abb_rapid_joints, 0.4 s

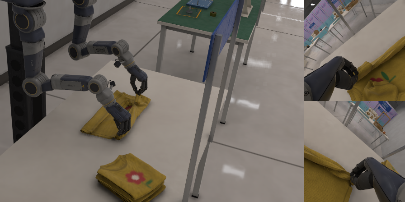R joints -3 7 -3 94 0 -64 0, 502 -154 45, 0 0 -100, 99 10 0, 0, tips 16 45 122, 22 55 126, 4 53 124, -12 49 122, -28 51 109. L joints -2 -1 -13 109 -13 -73 21, 440 140 80, 0 -1 -100, -99 -11 0, 0, tips 16 -45 121, 22 -57 125, 4 -54 124, -12 -51 122, -28 -53 109. Torso joints 656. Base. Camera 1102 -1484 1051, -29 82 -50, 91 39 11
T_ROB_R: MoveAbsJ [-2.8,7.4,-3.1,93.5,0.2,-63.5,0.2], vmax, fine, tool0;
T_ROB_R: g_MoveTo 0.0;
T_ROB_R: Set_thumb [16.1,45.1,122.1];
T_ROB_R: Set_index [22.3,55.4,125.6];
T_ROB_R: Set_middle [4.2,52.9,124.3];
T_ROB_R: Set_ring [-12.4,49.1,121.6];
T_ROB_R: Set_little [-27.9,50.7,109.1];
T_ROB_L: MoveAbsJ [-2.2,-1.3,-12.7,109.1,-13.0,-73.1,20.9], vmax, fine, tool0;
T_ROB_L: g_MoveTo 0.0;
T_ROB_L: Set_thumb [15.7,-45.4,120.9];
T_ROB_L: Set_index [22.4,-57.2,125.0];
T_ROB_L: Set_middle [3.8,-54.0,123.9];
T_ROB_L: Set_ring [-12.4,-51.3,121.5];
T_ROB_L: Set_little [-27.9,-53.4,109.4];
Set_torso [655.6];
Set_base [0.0,0.0,0.0];

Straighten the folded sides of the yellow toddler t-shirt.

T_ROB_R: MoveAbsJ [-2.7,5.8,-3.1,94.5,0.1,-63.0,0.1], vmax, fine, tool0;
T_ROB_R: Set_thumb [18.7,65.0,112.0];
T_ROB_R: Set_index [20.1,40.0,119.2];
T_ROB_R: Set_middle [4.6,47.0,121.3];
T_ROB_R: Set_ring [-12.4,49.0,121.6];
T_ROB_R: Set_little [-27.8,50.7,109.1];
T_ROB_L: MoveAbsJ [-2.8,-6.7,-13.2,111.0,-15.0,-70.1,22.4], vmax, fine, tool0;
T_ROB_L: g_MoveTo 0.5;
T_ROB_L: Set_thumb [18.4,-63.0,112.1];
T_ROB_L: Set_index [20.2,-42.9,119.2];
T_ROB_L: Set_middle [4.5,-49.8,121.8];
T_ROB_L: Set_ring [-12.4,-51.2,121.5];
T_ROB_L: Set_little [-27.8,-53.4,109.4];
Set_base [0.2,0.0,0.0];
